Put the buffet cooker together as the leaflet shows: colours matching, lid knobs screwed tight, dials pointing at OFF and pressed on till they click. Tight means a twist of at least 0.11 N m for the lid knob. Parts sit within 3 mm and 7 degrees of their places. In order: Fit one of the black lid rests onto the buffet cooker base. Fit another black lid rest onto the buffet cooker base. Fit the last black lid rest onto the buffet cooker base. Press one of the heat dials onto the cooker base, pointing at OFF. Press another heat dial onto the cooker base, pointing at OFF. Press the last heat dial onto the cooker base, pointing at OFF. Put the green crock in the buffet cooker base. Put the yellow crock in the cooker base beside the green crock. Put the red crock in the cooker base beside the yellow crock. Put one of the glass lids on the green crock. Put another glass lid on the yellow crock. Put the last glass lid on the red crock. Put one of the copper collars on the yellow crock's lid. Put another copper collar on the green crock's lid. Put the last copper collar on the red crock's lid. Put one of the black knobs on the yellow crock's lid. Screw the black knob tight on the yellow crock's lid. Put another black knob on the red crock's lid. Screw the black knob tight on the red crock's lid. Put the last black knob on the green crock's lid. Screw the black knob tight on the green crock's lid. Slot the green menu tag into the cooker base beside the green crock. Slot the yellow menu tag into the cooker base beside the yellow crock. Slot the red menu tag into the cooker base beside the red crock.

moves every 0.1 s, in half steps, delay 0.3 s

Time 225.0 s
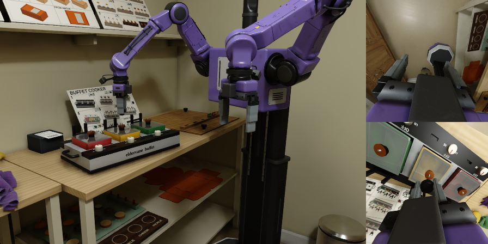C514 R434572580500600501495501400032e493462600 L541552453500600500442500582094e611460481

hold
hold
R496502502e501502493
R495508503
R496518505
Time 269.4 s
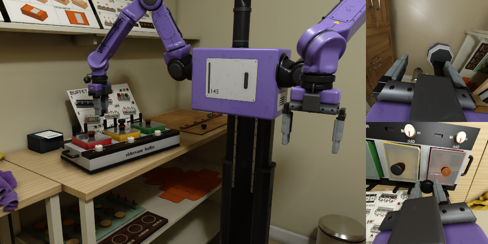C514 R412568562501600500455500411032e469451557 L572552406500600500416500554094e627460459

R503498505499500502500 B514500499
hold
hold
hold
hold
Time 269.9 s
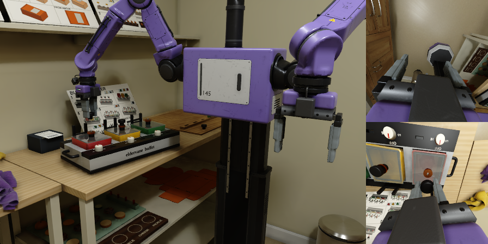C514 R406568553500600500455500411032e463451548 L567552397500600500416500554094e621460450

hold
hold
hold
hold
hold
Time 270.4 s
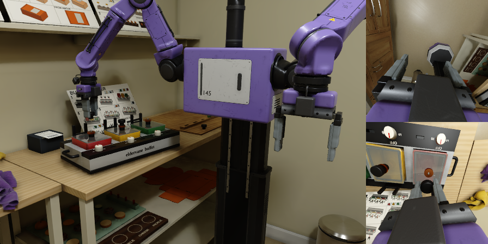C514 R407568554500600500455500411032e463451549 L567552398500600500416500554094e621460450

hold
hold
R499506492
R499512486
R499524486502502501500
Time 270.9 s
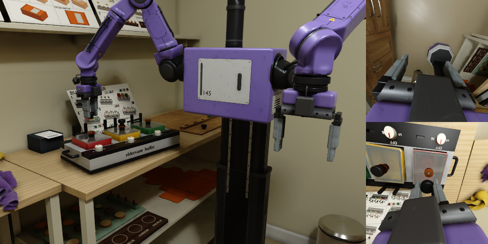C514 R407568554500600500455500411032e463451549 L567552398500600500416500554094e621460450

R499532492
R500526497
R500514500500500500500
R500504500
hold
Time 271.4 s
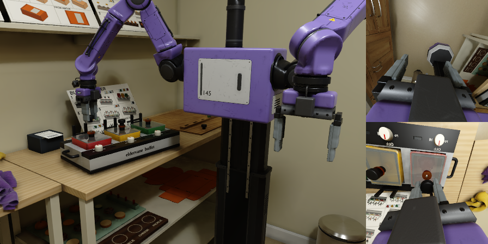C514 R407573552500600500454500411032e460453547 L567552398500600500416500554094e621460450

hold
hold
R499512502
R500524503
R500534503
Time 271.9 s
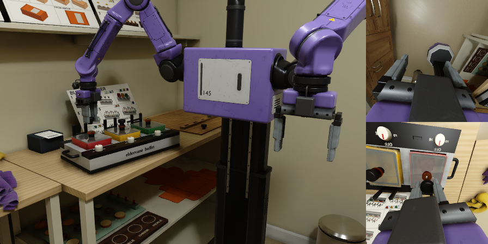C514 R407573552500600500454500411032e460453547 L567552398500600500416500554094e621460450

R502534501
R500530500
R500524500
R500514500
hold
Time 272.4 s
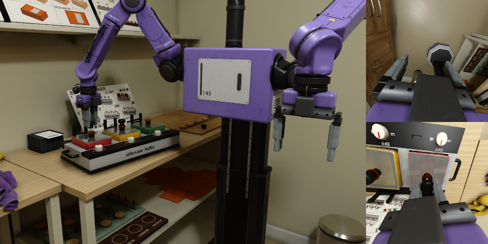C514 R407579552500600500454500411032e455456548 L567552398500600500416500554094e621460450

hold
hold
R500500500
hold
hold
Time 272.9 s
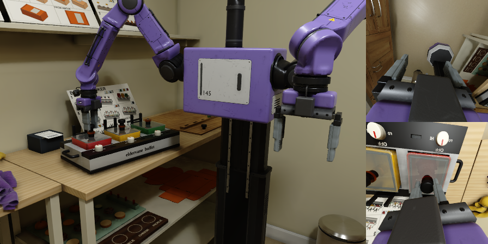C514 R407581552500600500454500411032e454456548 L567552398500600500416500554094e621460450

R500500500500546500500
R500500500500594500500e502506452
R500500500501634498500
R500500500501646498500
R500500500501646498500e504518432
R500500500500646500500
R500500500500646500500
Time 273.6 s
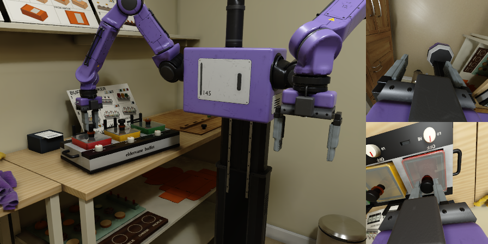C514 R407581552500600500416500445032e454458540 L567552398500600500416500554094e621460450

R500500500501648498500e504524437
R500500500501648498500
R500500500501648498500e504530440
R500500500500646500500
R500500503500646500500
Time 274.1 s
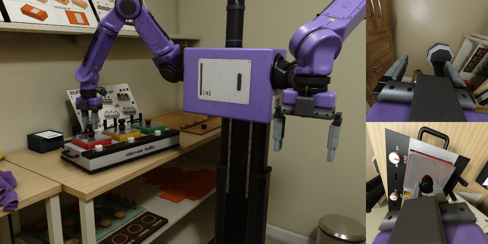C514 R407581552500600500412500547032e455462527 L567552398500600500416500554094e621460450

R499500502500646500500e503526460
R499500502500648500500
R500500500500648500500e503528463
R500500500500648500500
R500500500500648500500
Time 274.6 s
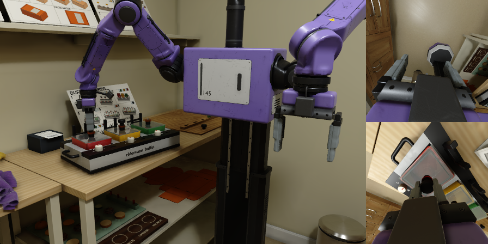C514 R407581552500600500498500600032e456467518 L567552398500600500416500554094e621460450

R500500500500648500500e502520476
R500500500500646500500
R500502500500646500500e501520477
R500502500500646500500
R500502500500648500500e502518483
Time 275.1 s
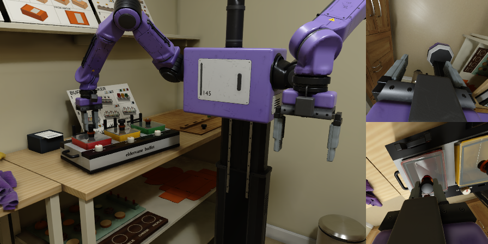C514 R407581552500600500587500549032e456472512 L567552398500600500416500554094e621460450

R500502500500648500500
R500502500500640500500e502516486
R499502502500600500500
R499500502501554498500
hold
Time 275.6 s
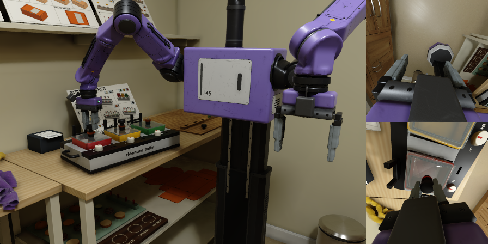C514 R407581552500600500586500448032e457475509 L567552398500600500416500554094e621460450

hold
hold
R500502500500500500500
hold
hold
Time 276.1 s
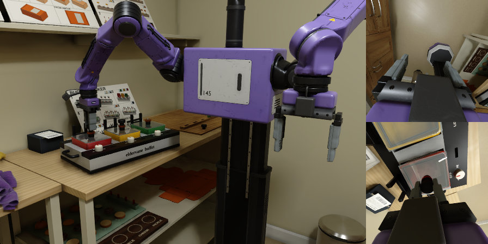C514 R407581552500600500564500423032e457476508 L567552398500600500416500554094e621460450

R500502500500502500514
R500502500500502500509
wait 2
R500498500500472500500
R500498500500426500500e499494507
R500498500500382500500
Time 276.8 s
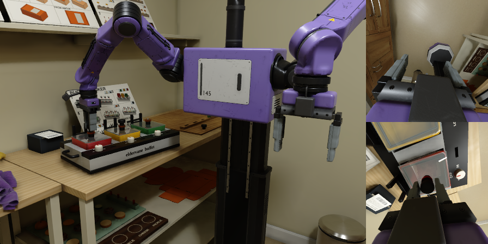C514 R407582552500600500563500422041e457476508 L567552398500600500416500554094e621460450

R500500500500356500500e498488511
R500500500500348500500
R500500500498346499500e497488513
R500500500498346499500
R500500500498346499500e497486519
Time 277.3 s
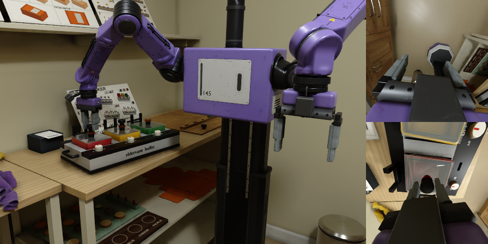C514 R407581552500600500597500476041e457474510 L567552398500600500416500554094e621460450

R500500500500348500500
R500500500500348500500e499480523
R502500501500348500500
R502500501500346500500e495478530
R500500500498346499500
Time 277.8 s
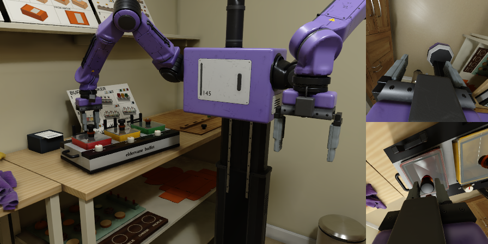C514 R407581552500600500565500576041e456470515 L567552398500600500416500554094e621460450

R500500500500346500500e497478534
R500500500500346500500
R500500500500346500500e497476543
R501500498500348500500
R500498500500348500500e495476551
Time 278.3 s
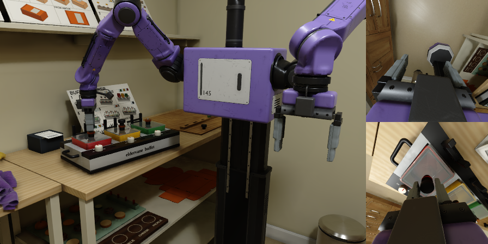C514 R407581552500600500460500592041e455465522 L567552398500600500416500554094e621460450

R500498500500348500500
R500500500500346500500e496480557
R500500500500346500500
R500500500500346500500
R500500500500368500500e497486556
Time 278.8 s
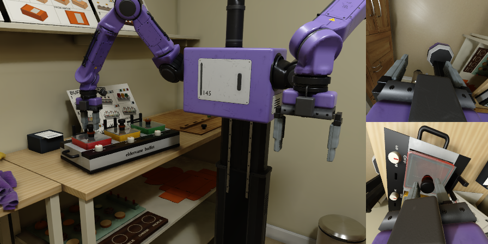C514 R407581552500600500400500505041e454460533 L567552398500600500416500554094e621460450

R500500500500406500500
R500500500500448500460
hold
hold
hold
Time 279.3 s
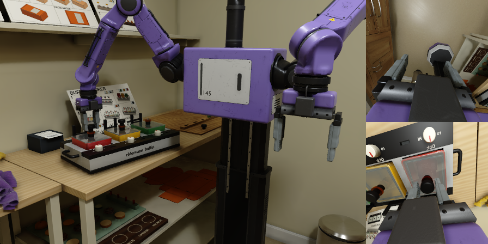C514 R407581552500600500437500423040e453457544 L567552398500600500416500554094e621460450

hold
hold
R500500500500546500500
R500500500500592500500e503508457
R500500500500628500500
R501500498500640500500
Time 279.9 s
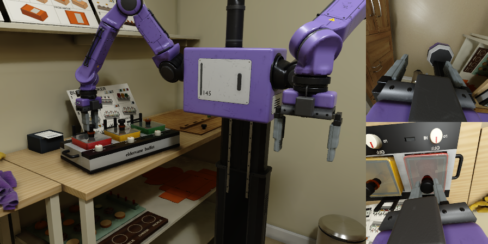C514 R407581552500600500437500422032e453457544 L567552398500600500416500554094e621460450

R501500498500642500500e505518439
R500500500500642500500
R502500501500642500500
R500500500500642500500e504524443
R502500501501642498500
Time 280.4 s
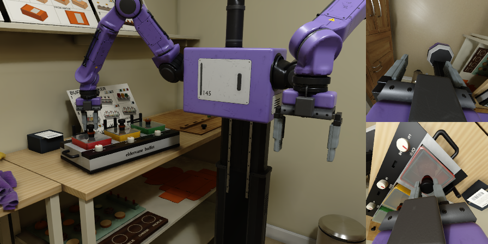C514 R407582552500600500400500508032e454461532 L567552398500600500416500554094e621460450

R499500502501642498500
R499500502501642498500e505526454
R500500500500644500500
R500500500500644500500
R502500501500644500500e504524464
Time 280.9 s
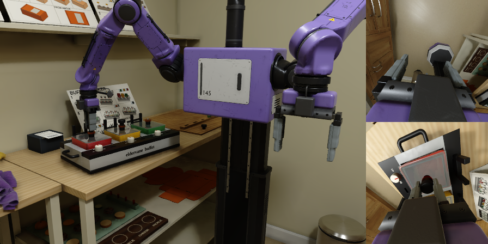C514 R407582552500600500456500590032e455465521 L567552398500600500416500554094e621460450

R502500501501642498500
R502500501501642498500
R500500500501642498500e504520474
R500500500500644500500
R500500500500644500500e504520477
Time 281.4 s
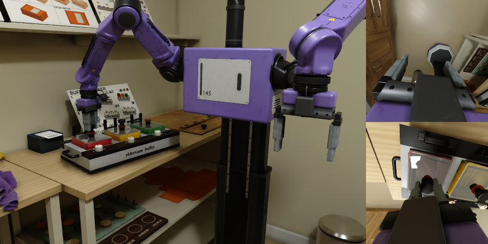C514 R407582552500600500555500584032e456470514 L567552398500600500416500554094e621460450

R500500500501642498500
R500500500501642498500e502518483
R500500500501642498500
R502500501500644500500e502514486
R502500501500636500500
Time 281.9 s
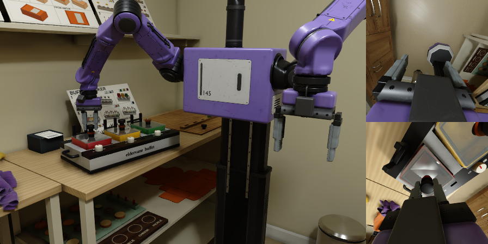C514 R407582552500600500600500496032e457474510 L567552398500600500416500554094e621460450

R500500500500598500500
R500500500
hold
hold
hold
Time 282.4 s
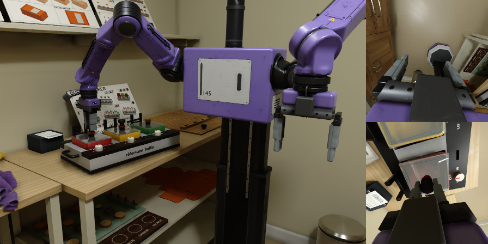C514 R407582552500600500564500423032e457476508 L567552398500600500416500554094e621460450

R500500500500500500515
R500500500500500500509
hold
hold
R500500500498492499500
R502500501498452499500e499500502
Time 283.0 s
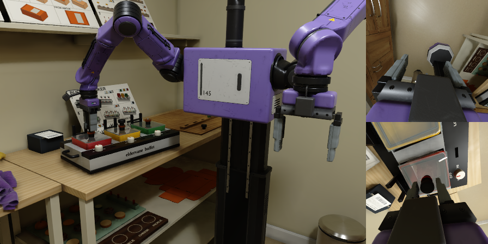C514 R407582552500600500563500423041e457476508 L567552398500600500416500554094e621460450

R500500500500404500500
R500500500500366500500e499494507
R500500500500352500500
R500498500500348500500e497488513
R500498500500346500500
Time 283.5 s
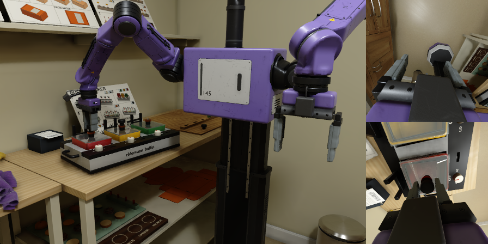C514 R407582552500600500585500447041e457475509 L567552398500600500416500554094e621460450

R500500500500346500500e497486516
R502500501500346500500
R500500500500346500500e497484521
R500500500500346500500
R500500500500346500500e496482526
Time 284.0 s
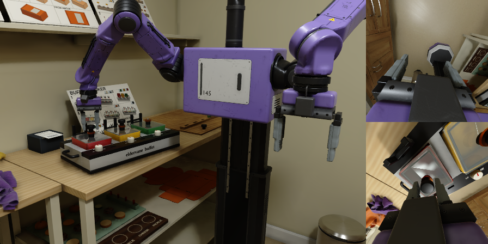C514 R407582552500600500586500551041e456472512 L567552398500600500416500554094e621460450

R500500500500348500500
R500500500500348500500e497478531
R500500500500346500500
R500500500500346500500e496478539
R500498500500346500500
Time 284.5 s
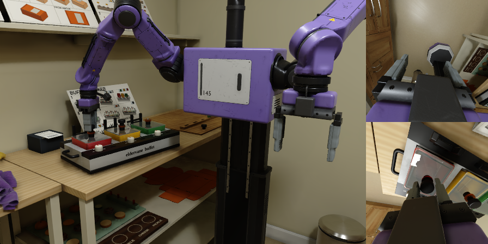C514 R407582552500600500492500600041e456467519 L567552398500600500416500554094e621460450

R500500500500346500500
R500500500500348500500e495476551
R500500500500348500500
R500500500500348500500
R500498500500346500500e496480560
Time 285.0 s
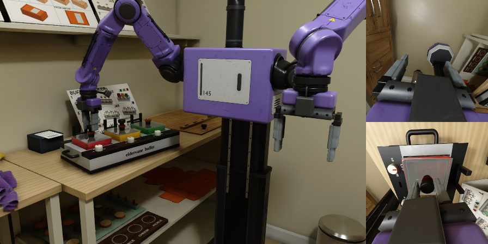C514 R407582552500600500407500537041e454462529 L567552398500600500416500554094e621460450

R500500500500352500500
R500500500500386500500
R500500500500426500460
R500500500500466500500
hold
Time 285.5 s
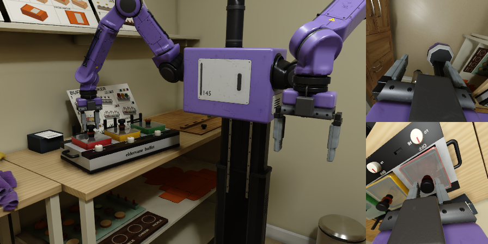C514 R407582552500600500424500435041e453458541 L567552398500600500416500554094e621460450

hold
R500500500500500500500
hold
hold
R502500501500546500500e502504476
R502500501500592500500
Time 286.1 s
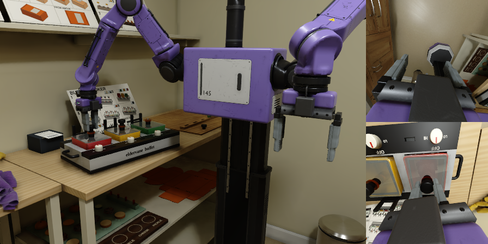C514 R407582552500600500441500419032e453458543 L567552398500600500416500554094e621460450

R502500501500630500500
R500500500500640500500e505518436
R500500500502642501500
R500500500502642501500
R500500500501642498500
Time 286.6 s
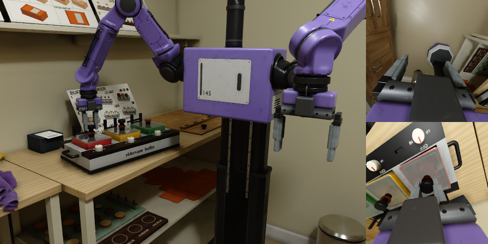C514 R407582552500600500405500467032e454459535 L567552398500600500416500554094e621460450

R500500500501642498500e505526446
R500500500500642500500
R500500500500642500500e506528450
R500500500500642500500
R500500500501644498500
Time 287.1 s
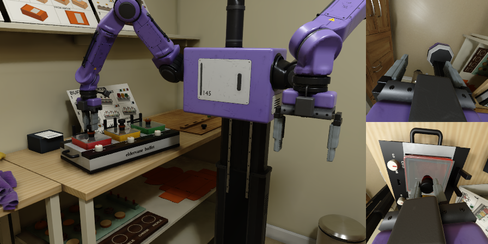C514 R407582552500600500423500564032e455464524 L567552398500600500416500554094e621460450

R500500500501644498500e503524466
R499500502501644498500
R500500500500642500500e503522469
R500500500500642500500
R502500501500642500500
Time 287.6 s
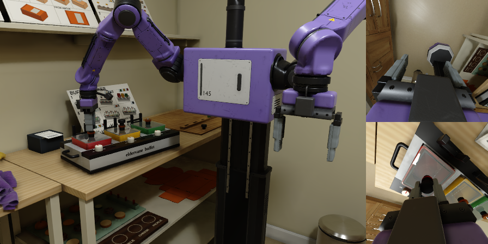C514 R407582552500600500517500599032e456469516 L567552398500600500416500554094e621460450

R502500501501644498500e503518479
R502500501501644498500
R500500500501644498500e503520479
R500500500501642498500
R500500500501642498500e502516483
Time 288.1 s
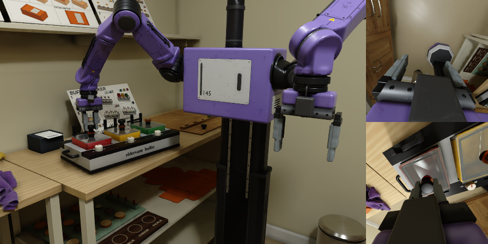C514 R407582552500600499593500536032e456473511 L567552398500600500416500554094e621460450

R500500500500642500500
R502500501500636500500e502514486
R502500501500598500500
hold
R500500500501518498500
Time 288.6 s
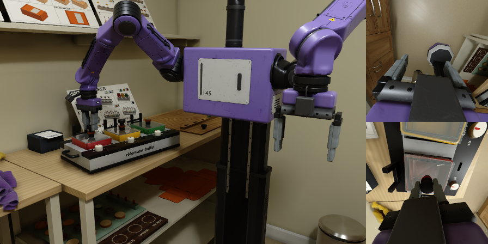C514 R407582552500600500579500439032e457475508 L567552398500600500416500554094e621460450

hold
hold
hold
R500500500500500500515
R500500500500500500509
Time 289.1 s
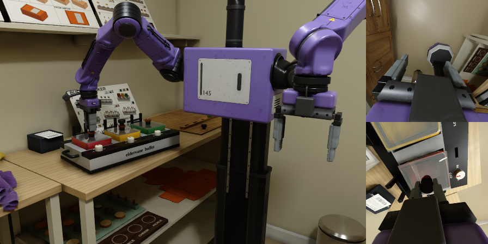C514 R407582552500600500563500422032e457476507 L567552398500600500416500554094e621460450

hold
hold
R500500500500472500500
R500500500500426500500
R500500500498382499500e498490511
R500498500498358499500
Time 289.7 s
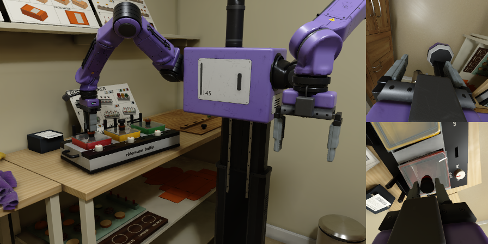C514 R407582552500600500563500423041e457476507 L567552398500600500416500554094e621460450

R500498503500348500500e498490511
R500500500500346500500
R502500501500346500500e497488513
R500500500500346500500
R500500500500346500500e497484519
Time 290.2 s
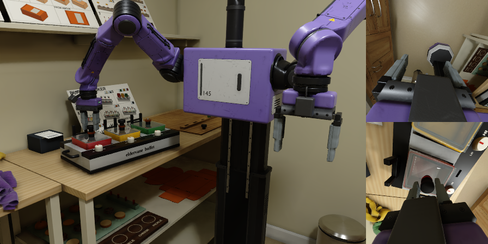C514 R407582552500600500600500498041e456474510 L567552398500600500416500554094e621460450

R500500500498346499500
R500500500500346500500e496482523
R500500500500348500500
R500500500500348500500e498482527
R500500500500348500500
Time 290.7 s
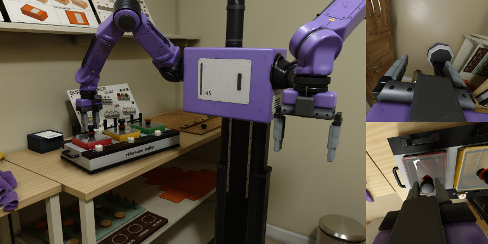C514 R407582552500600500546500589041e456470515 L567552398500600500416500554094e621460450

R500498500500346500500e497478534
R500498500500346500500
R500500500500346500500e496476541
R500500500500346500500
R500500500500348500500e495478551
